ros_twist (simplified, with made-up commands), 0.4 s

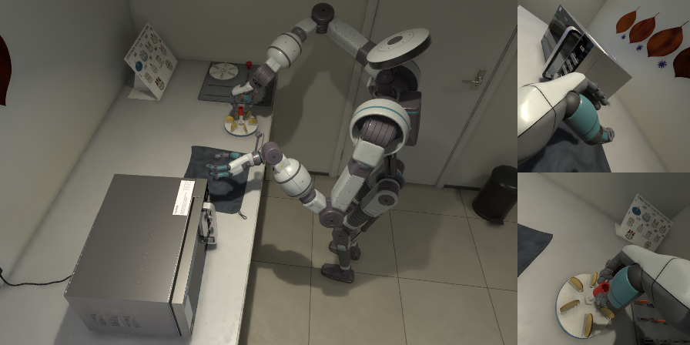R 729 14 123, 0 0 -100, 100 0 0, 19, tips 21 37 153, 34 76 155, 9 78 154. L 648 481 191, 97 0 -26, 0 -100 0, 56, tips 21 -20 153, 34 -96 154, 9 -96 154. Base. Camera 40 1543 1439, 24 -64 -73, -93 -37 2

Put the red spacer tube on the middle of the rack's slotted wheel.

right_twist: {linear: {x: 0.000, y: -0.001, z: -0.007}, angular: {x: 0.00, y: 0.00, z: 0.00}}
right_gripper: {position: 0.005}
right_thumb: {thumb_x: 0.000, thumb_y: 0.000, thumb_z: 0.000}
right_index: {index_x: 0.000, index_y: 0.000, index_z: 0.000}
right_middle: {middle_x: 0.000, middle_y: 0.000, middle_z: 0.000}
left_twist: {linear: {x: 0.000, y: 0.000, z: 0.000}, angular: {x: 0.00, y: 0.00, z: 0.00}}
left_gripper: {position: 0.056}
left_thumb: {thumb_x: 0.000, thumb_y: 0.000, thumb_z: 0.000}
left_index: {index_x: 0.000, index_y: 0.000, index_z: 0.000}
left_middle: {middle_x: 0.000, middle_y: 0.000, middle_z: 0.000}
cmd_vel: {linear: {x: 0.000, y: 0.000}, angular: {z: 0.000}}
